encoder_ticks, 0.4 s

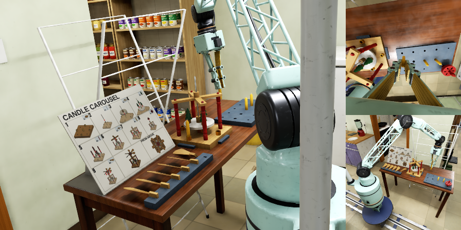R joints 61 43 80 -8 67 -30, 396 -756 184, -19 9 -98, -47 -88 1, 12. Torso joints 25. Base. Camera -14 800 579, 37 -87 -31, -93 -36 -11
2746,2540,2959,1960,2806,1709,12,25,0,0,2048

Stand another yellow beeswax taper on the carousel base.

2672,2542,2927,1972,2844,1724,0,25,0,0,2048
